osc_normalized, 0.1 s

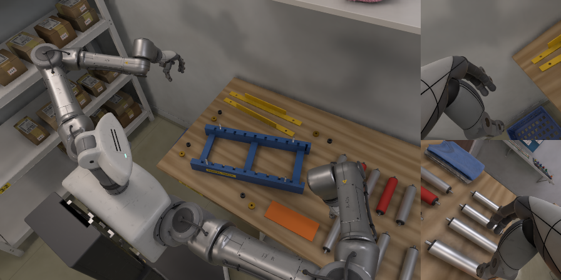R 423 -561 134, 0 0 -100, 1 -100 0, 65, tips 12 10 134, 26 92 136, 7 91 136, -11 43 71. L 620 322 222, 0 0 -100, -100 0 0, 54, tips 13 -16 134, 26 -86 135, 7 -86 135, -11 -43 71. Base. Camera -41 -505 1103, 41 43 -80, 59 -80 -12

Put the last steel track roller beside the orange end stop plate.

[-0.005, -0.010, 0.106, 0.000, 0.000, 0.000, -0.61, -0.003, -0.021, 0.000, 0.000, 0.021, 0.000, 0.000, 0.021, 0.000, 0.000, 0.000, 0.000, 0.000, 0.000, 0.000, 0.000, 0.000, 0.000, -0.42, -0.003, 0.021, -0.003, 0.000, -0.021, 0.000, 0.000, -0.022, 0.000, 0.000, 0.000, 0.000, 0.000, 0.000, 0.000]
